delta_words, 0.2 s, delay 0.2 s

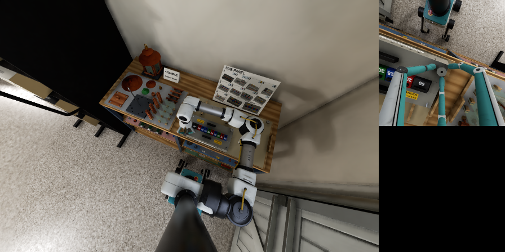R -25 900 318, 0 100 0, -85 0 52, 38, tips 0 -25 199, 22 13 199, -22 12 199. Base. Camera 989, 0 93 37, 100 0 0

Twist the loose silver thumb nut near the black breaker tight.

R down 1 cw 1 close 16t500509500i491495500m509495500 B500500500
